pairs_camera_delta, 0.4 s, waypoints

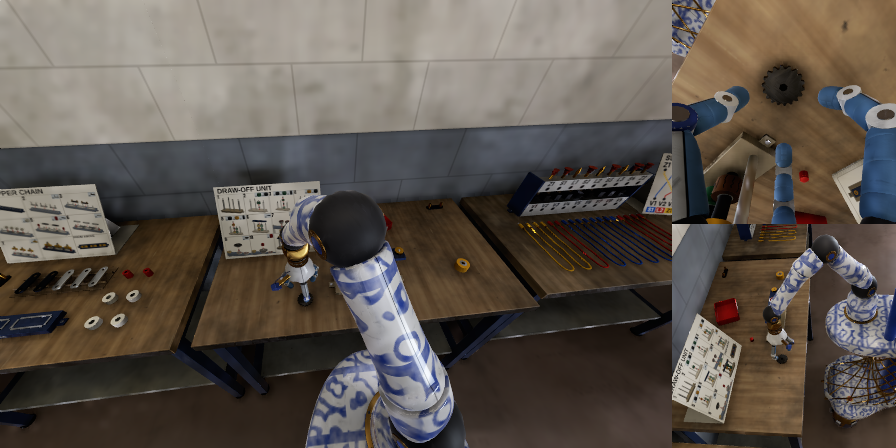R -111 213 756, -1 73 69, -33 -65 68, 69, tips 0 -43 147, 37 21 147, -37 21 147. Base. Camera 1621, 0 -73 -68

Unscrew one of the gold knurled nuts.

position x=+36 y=-57 z=-40 rotation rx=-0.7 ry=+18.2 rz=+16.5 grip=+1 thumb thumb_x=+0 thumb_y=-1 thumb_z=+0 index index_x=+0 index_y=+0 index_z=+0 middle middle_x=-1 middle_y=+0 middle_z=+0 | base forward=+0 left=+0 turn_left=+0.0
